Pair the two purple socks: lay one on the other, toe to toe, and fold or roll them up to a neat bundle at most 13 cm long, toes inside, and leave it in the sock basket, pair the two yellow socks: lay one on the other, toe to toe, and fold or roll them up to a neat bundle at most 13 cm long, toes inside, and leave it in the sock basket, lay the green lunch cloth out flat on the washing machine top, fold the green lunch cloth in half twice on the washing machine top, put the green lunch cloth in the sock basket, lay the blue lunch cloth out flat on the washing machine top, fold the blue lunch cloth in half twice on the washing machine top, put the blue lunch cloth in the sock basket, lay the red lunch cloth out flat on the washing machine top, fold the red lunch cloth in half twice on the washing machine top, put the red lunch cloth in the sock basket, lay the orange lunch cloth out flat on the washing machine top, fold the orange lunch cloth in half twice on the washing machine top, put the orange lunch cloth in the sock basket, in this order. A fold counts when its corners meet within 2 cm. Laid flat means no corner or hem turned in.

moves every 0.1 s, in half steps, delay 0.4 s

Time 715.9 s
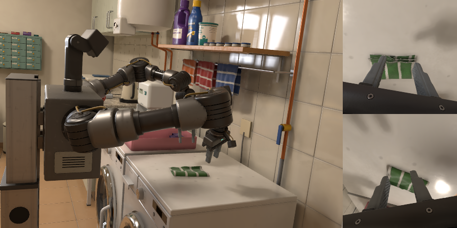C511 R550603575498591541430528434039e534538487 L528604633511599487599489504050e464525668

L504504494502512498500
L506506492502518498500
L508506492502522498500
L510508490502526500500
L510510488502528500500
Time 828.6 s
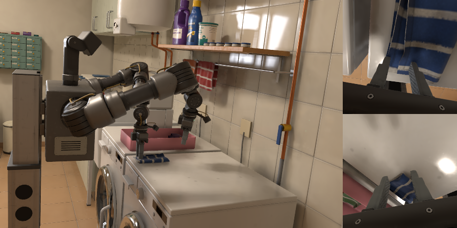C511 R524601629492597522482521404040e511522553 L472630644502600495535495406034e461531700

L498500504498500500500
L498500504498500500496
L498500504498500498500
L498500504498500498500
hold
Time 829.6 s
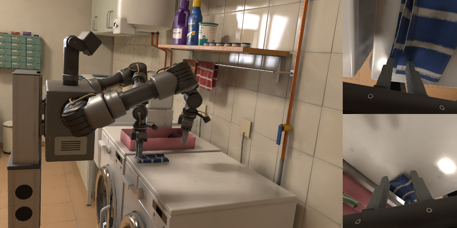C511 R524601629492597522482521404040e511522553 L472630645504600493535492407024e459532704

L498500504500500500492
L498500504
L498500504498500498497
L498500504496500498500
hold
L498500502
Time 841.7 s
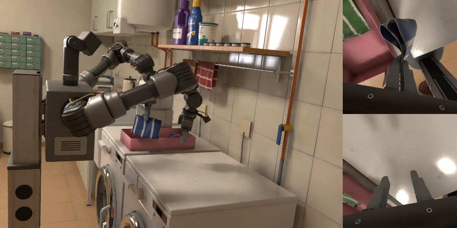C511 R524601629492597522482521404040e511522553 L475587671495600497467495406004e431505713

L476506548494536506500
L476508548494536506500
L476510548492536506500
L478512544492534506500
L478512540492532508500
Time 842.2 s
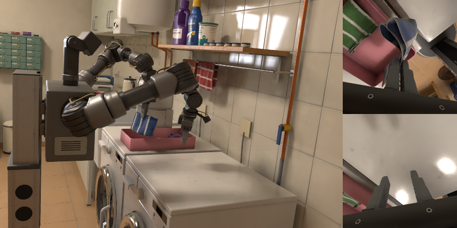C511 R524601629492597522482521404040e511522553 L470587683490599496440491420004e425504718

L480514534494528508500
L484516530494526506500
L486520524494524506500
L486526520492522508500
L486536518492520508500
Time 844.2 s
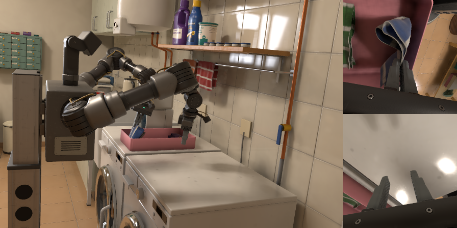C511 R524601629492597522482521404040e511522553 L460605701471595490411469467004e424515727

L500522500500500496500
L500528500502500496500
L500528500502500494500
L500524500502500492500
L502520500502500490500
L506516502504500490500
L512512504506502488500
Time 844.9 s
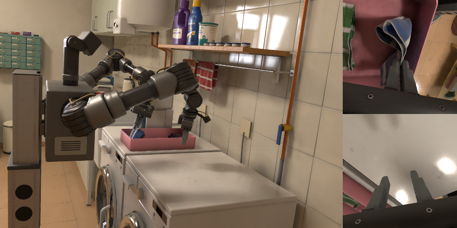C511 R524601629492597522482521404040e511522553 L460610701473596490410471466004e424519729

L516510506506502486500
L516510506506500484500
L516510506504500484500
L514512506504500484500e490518514
L514514506506500484500e492524516
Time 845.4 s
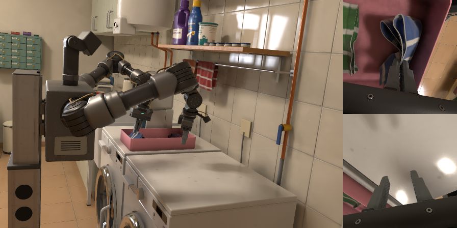C511 R524601629492597522482521404040e511522553 L461614702482598494408481466004e423521731

L514518506506500484500
L516518506506500484500
L514516504506500486500
L512514504506500488500
L510512502504500490500
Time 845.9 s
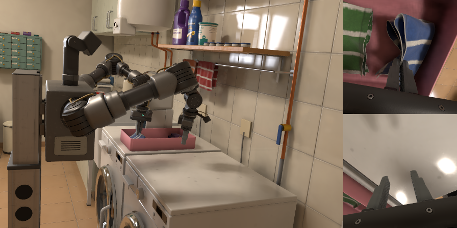C511 R524601629492597522482521404040e511522553 L465618703495600498406495465004e420525735

L508508502
L504504502500500496500
hold
hold
hold
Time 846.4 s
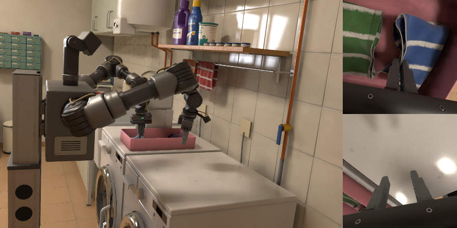C511 R524601629492597522482521404040e511522553 L468621704505600502406505465004e420527736

L500500500500500502500
L502504500500500506500
L502508502498500510500
L504510504496500512500
L504510504494500514500
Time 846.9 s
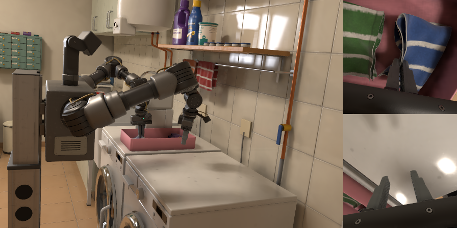C511 R524601629492597522482521404040e511522553 L469622704506600502406507465004e420528736

L504510504494500516500
L502510502492500518500
L502510500492500520500
L502510500492500524500
L502510502490502526500
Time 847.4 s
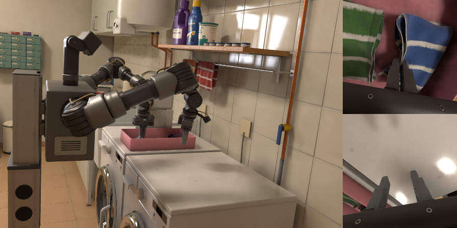C511 R524601629492597522482521404040e511522553 L470624705495600498406495465004e425529734

L502508500490500526500
L500506500492500524500
L500504500494500518500
L500504500494500512500
L500504500496500508500
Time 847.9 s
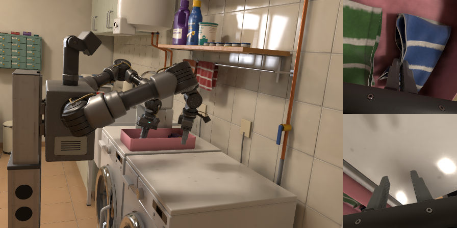C511 R524601629492597522482521404040e511522553 L470626706477597491409475467004e432531730

hold
hold
hold
L500500502502500498510
L500502502502500496508
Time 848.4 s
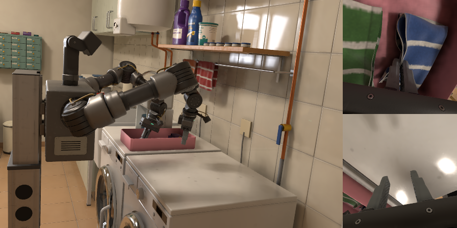C511 R524601629492597522482521404040e511522553 L470627705464593487413462468004e441533725

L502502502502500494500
L504502502502500494506
L506502502502500494500
L506502500502500492511
L504500500504500490500
L504500502506500488504
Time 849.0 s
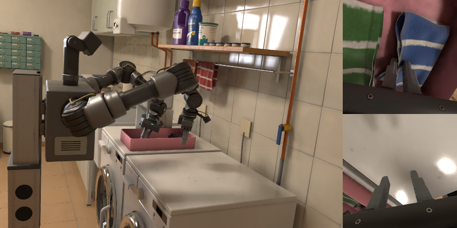C511 R524601629492597522482521404040e511522553 L471628706467594488412465467012e439533726

L504500502506500486500
L504500502506500484505
L504498502506500484500
L504498502506500484504
L504498500504500488500
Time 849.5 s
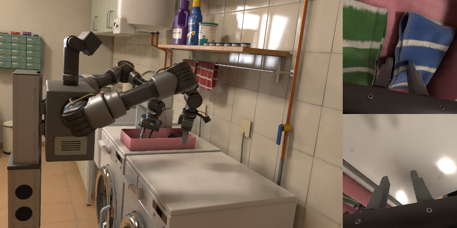C511 R524601629492597522482521404040e511522553 L472628706475596491410473466027e436532729

L504498500502500492500
hold
L500500500
hold
hold
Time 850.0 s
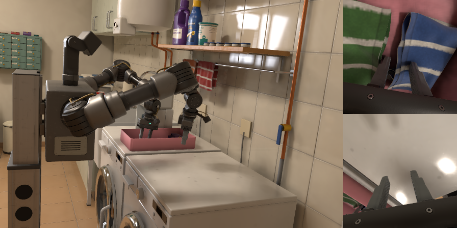C511 R524601629492597522482521404040e511522553 L473628707487599496407487465036e431532732

L500496500
L500490500
L500484500
L500478500
L502474500e494478494
L502472500500500500504
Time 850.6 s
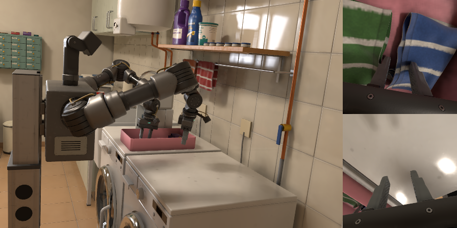C511 R524601629492597522482521404040e511522553 L473627707488599496407487465036e430531732

L506470502500500502500
L510466502498500506506
L514464506496500510500
L518462508496500512504
L520462510496500514500
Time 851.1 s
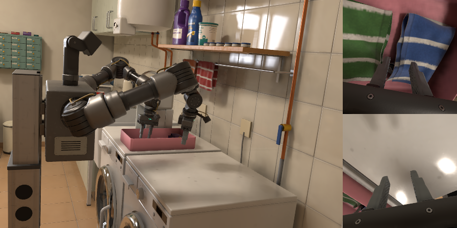C511 R524601629492597522482521404040e511522553 L474621707488599496407487465040e429527731

L520466508494500514503
L516474508496500512500
L510482506498500508500
L504490502
hold
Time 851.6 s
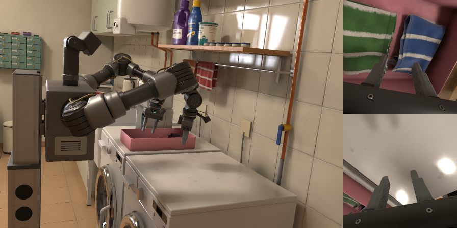C511 R524601629492597522482521404040e511522553 L478612709479597492409477466050e434523726

L500500500
hold
hold
L494504502502500504505
L484508504506500508510
L472516508512500512500e512492484
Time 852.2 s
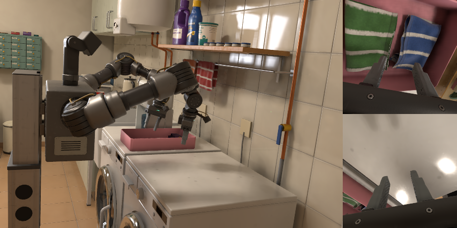C511 R524601629492597522482521404040e511522553 L480609710474596491410473466050e438521721

L462522512516500516510e514488478
L458526512518498516500e518494480
L458526512518498516505e520506486
L464528512516500514500
L472528510512500512500
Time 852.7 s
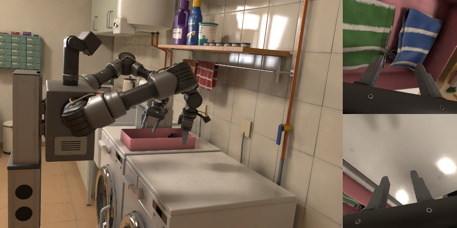C511 R524601629492597522482521404040e511522553 L475612711467594498412468464065e440520718

L482524506
L490520502
L494520502
L496520502
L496518502
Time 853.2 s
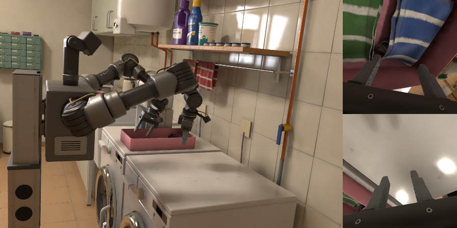C511 R524601629492597522482521404040e511522553 L467619714457590508416463459070e444523716

L498516500
L498512500
L498510498
L498508498
L498506498
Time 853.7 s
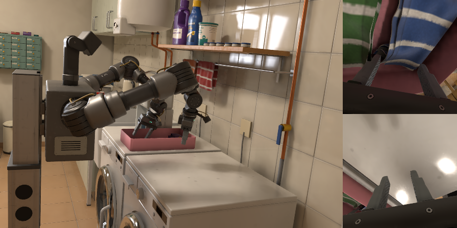C511 R524601629492597522482521404040e511522553 L466624714457590508416463459070e445526718

hold
hold
hold
L498502502
L498502504
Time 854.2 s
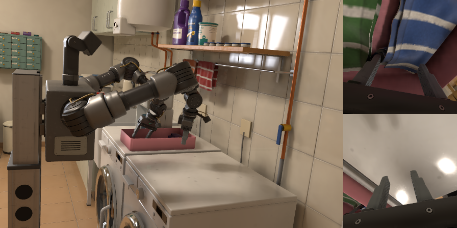C511 R524601628492597522482521404040e511522553 L465625714457590508416464459070e445527718

L496502508
L494502510
L494502512
L492502514
L492502514
L492502514
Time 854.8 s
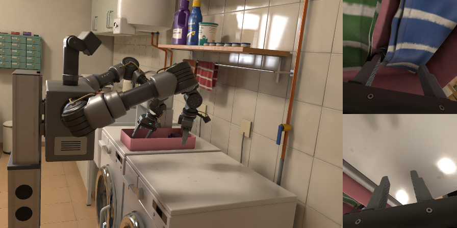C511 R524601628492597523482521404040e511522553 L465625715457590508416464459070e444527719

L494502514
L494502512
L496502510
hold
L498502504
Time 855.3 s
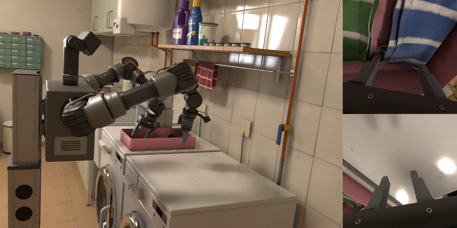C511 R524601628492597522482521404040e511522553 L463625718457590508416464459070e442527721

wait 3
L496502502
L494502502
L490502504
L488502504
L486502504
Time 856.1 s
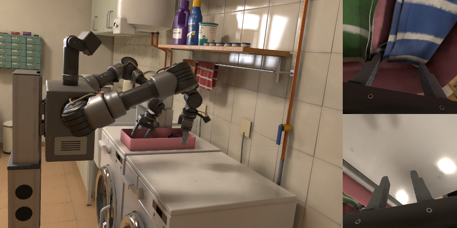C511 R524601628492597522482521404040e511522553 L463625720457590508416464459070e442527721

L486502504
L490502504
L492502502
hold
hold
